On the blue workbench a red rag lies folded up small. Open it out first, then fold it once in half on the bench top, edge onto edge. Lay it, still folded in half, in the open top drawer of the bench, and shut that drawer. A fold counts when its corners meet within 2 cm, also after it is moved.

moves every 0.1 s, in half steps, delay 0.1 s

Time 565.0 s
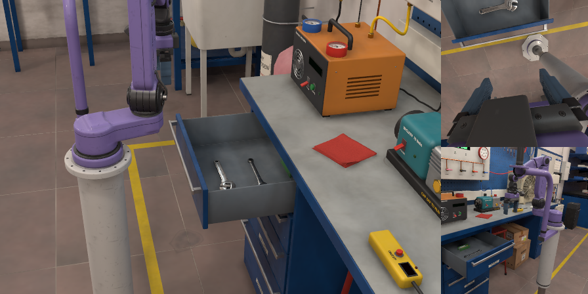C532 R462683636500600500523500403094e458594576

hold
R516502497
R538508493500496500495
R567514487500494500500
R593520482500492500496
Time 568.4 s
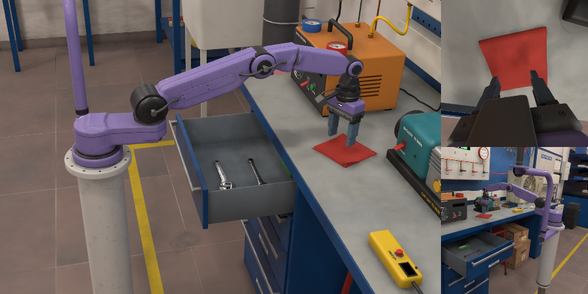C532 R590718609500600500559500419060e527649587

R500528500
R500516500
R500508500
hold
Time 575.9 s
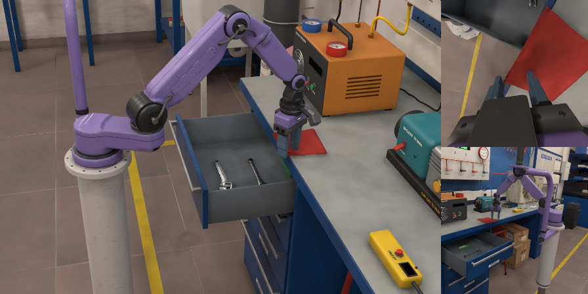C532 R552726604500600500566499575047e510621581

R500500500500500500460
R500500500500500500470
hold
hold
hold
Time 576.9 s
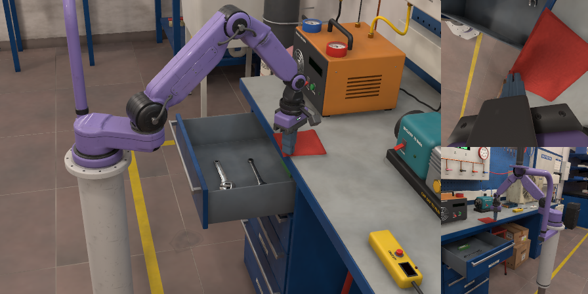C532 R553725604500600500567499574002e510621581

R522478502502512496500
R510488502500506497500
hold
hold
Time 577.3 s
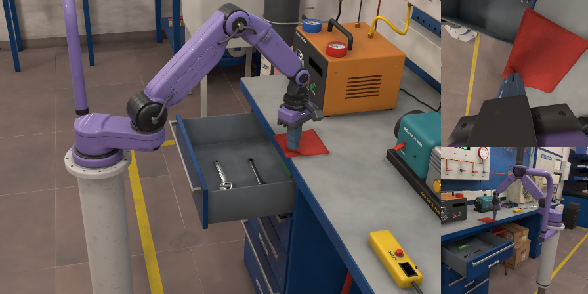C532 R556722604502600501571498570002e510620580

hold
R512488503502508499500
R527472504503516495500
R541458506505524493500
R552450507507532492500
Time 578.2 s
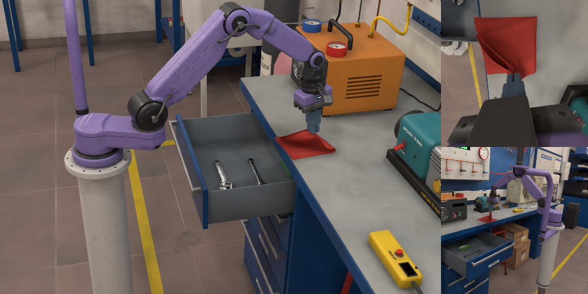C532 R571708607512599505589487543002e510619580

R571492512511542488500
R570510513511542488500
R570526511514542489500
R567536510514540489500
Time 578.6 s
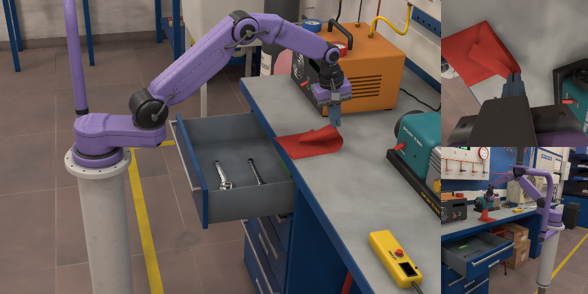C532 R587706610522597507597478510002e516626582

R563542508512538490500
R557546511514534492500
R549546510512528493500
R539542507509522495500
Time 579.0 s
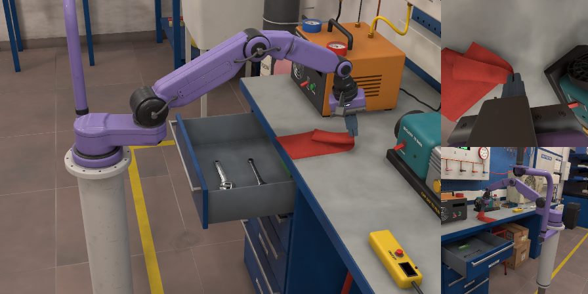C532 R601715612531595510594472480002e524639584

R529534505506516495500
R520526502505512496500
R512518503503508497500
R508514501502506499500
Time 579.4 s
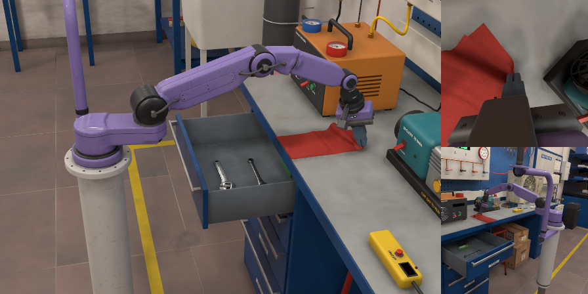C532 R608723613535593510589470466002e527648586

R504508499502502499500
hold
hold
R500500500500500500520
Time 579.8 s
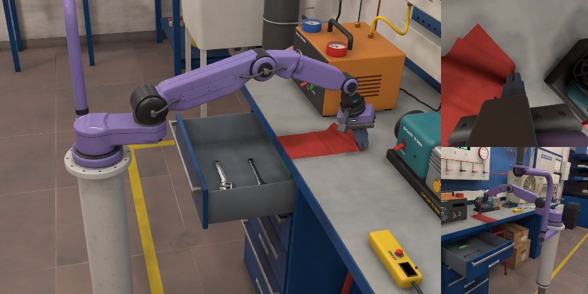C532 R609725613536593511588470463002e528650586

hold
hold
hold
hold
hold
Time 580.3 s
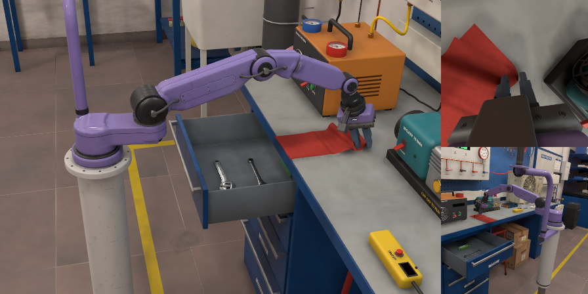C532 R609725613536593511588470463022e528650586

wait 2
R498488501
R498474501501502502500
R495462507503510503500
R490458513505518506505
R480466526509532511500
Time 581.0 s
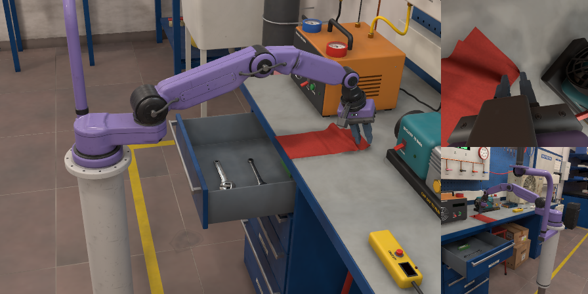C532 R608720614535593510587471460022e527647587

R472476533513544516508
R469486538514550517500
R470492539514554517500
R469496545513554513500
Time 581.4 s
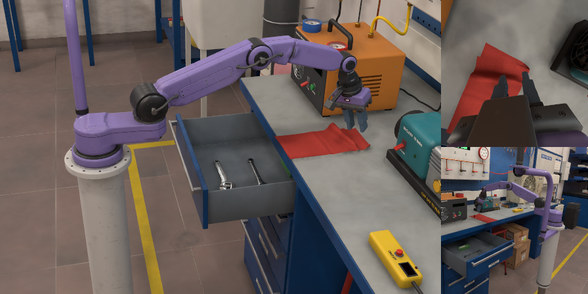C532 R603714620528595509573485433030e525645592

R471500544509554511500
R474502541508550509500
R476502534508544509500
R481500528505534506500
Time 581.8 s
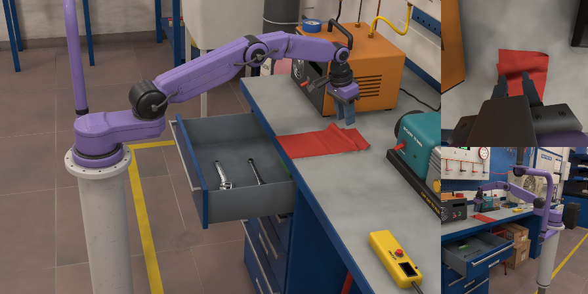C532 R596714630523597506541496409030e523647599

R488502520504522505500
R495502509501512502500
R498500501500504500500
hold
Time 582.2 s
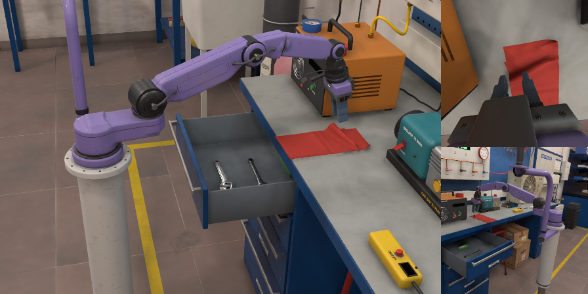C532 R594714634520598505523500403030e522648603

hold
R501518502498500501500
R502538506496500501500
R503548507494500502500
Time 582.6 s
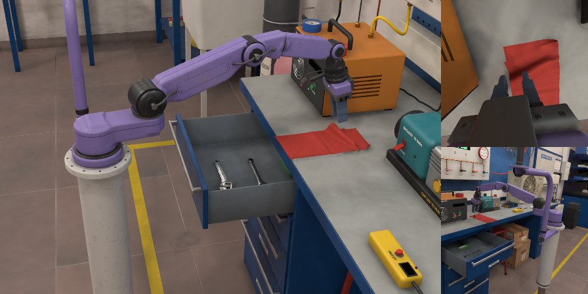C532 R594715635520598504523499403030e522649603

R504550505494500502500
R501536502
R500518503
R503508500
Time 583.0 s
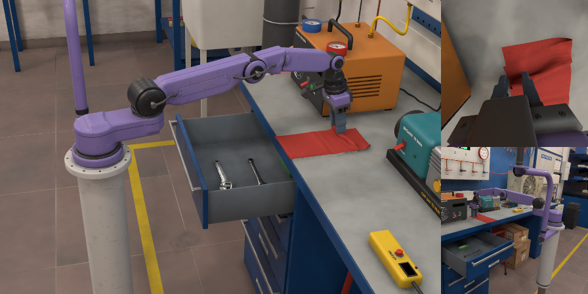C532 R594725636519598500523496403030e523662606

hold
R500500500
hold
hold
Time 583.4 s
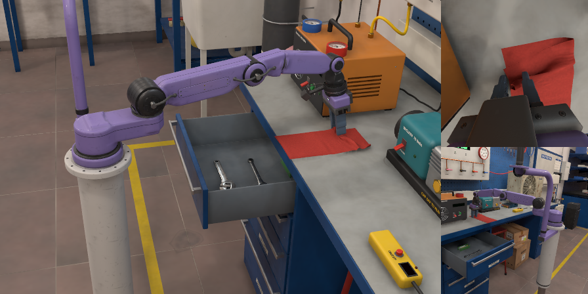C532 R594726636519598500523496403030e523663606

R500500500500500500470
hold
hold
hold
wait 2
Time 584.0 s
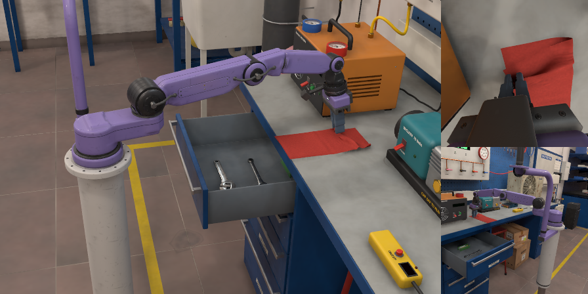C532 R594726636519598501523496403002e523663606

hold
R501496494501500502500
R502488490504498502500
R505480483507498499500
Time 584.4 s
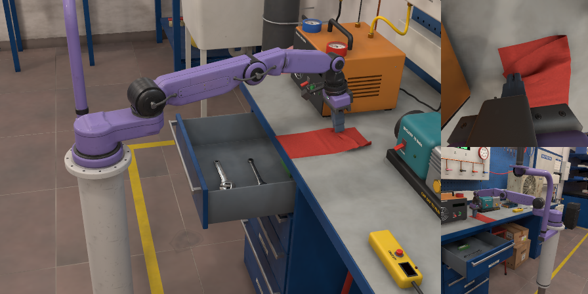C532 R594725635518598501523497403002e523663606

R505476481510500500500
R503480485508500501500
R502488490
R502494496
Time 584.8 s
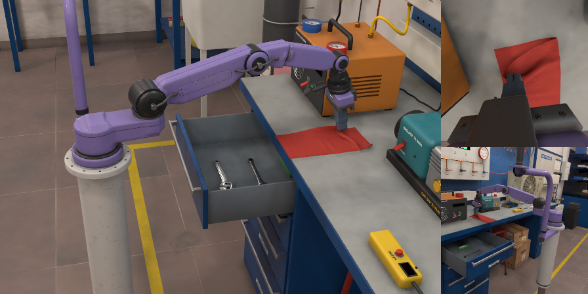C532 R595721632518598507524503403002e524653601

hold
hold
hold
R504490489
R507476477500498500500
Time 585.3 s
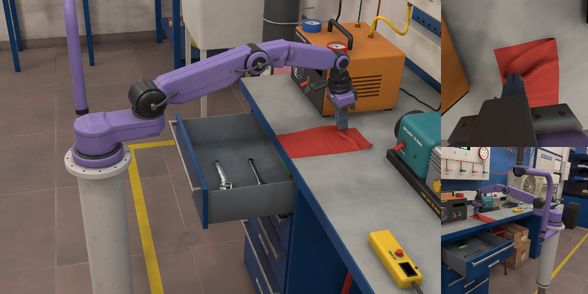C532 R595720631518598507524503403002e524653600

R510464461
R512456454499498498500
R514452450499498498500
R513454449499498498500e504478463
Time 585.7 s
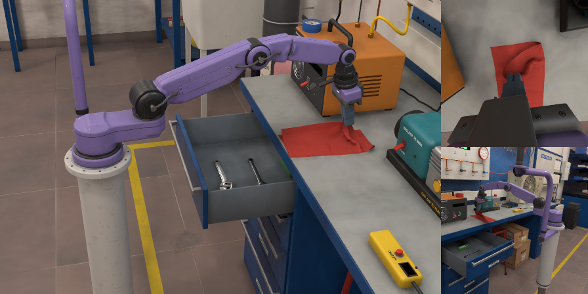C532 R598711622519598507525502403002e525647596

R514454448499498498500
R515458445497498500500
R515476445497498500500
R515498442497498497500
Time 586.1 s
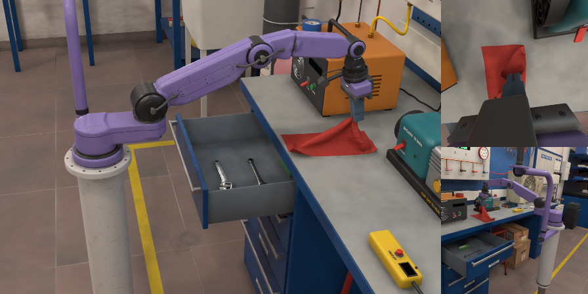C532 R601702610519598506527500404002e525643588

R515520442497498497500
R513536446
R513546449499498498500
R512548452499496498500
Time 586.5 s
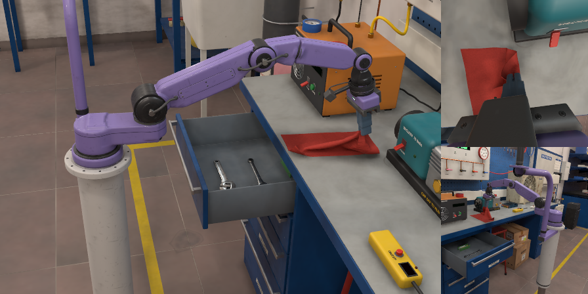C532 R604707598521598505528499404002e527642581

R510544458
R509540460497498500500
R508536463
R510534464499500498500
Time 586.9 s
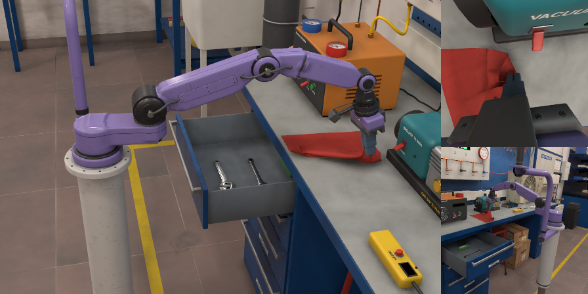C532 R607718587521598504530497405002e530647574

R509530467499500498500
R507526474499498498500
R505518481
R502514486
